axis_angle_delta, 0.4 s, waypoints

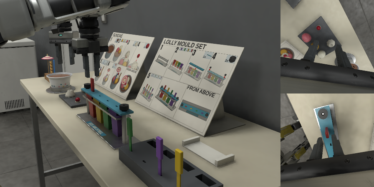R 404 125 171, 1 0 -100, 100 -5 1, 24. L 396 361 182, 0 -1 -100, -61 79 -1, 46. Base. Camera 12 -776 374, 53 80 -27, 84 -55 -1

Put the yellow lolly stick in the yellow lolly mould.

right position: -1.7 -14.7 0.8; rotation: 0.09 0.99 -0.06 0.4; gripper: 2.6
left position: 0.0 0.0 0.0; rotation: 0.37 0.86 -0.36 0.1
base: 0.0 0.0 0.0
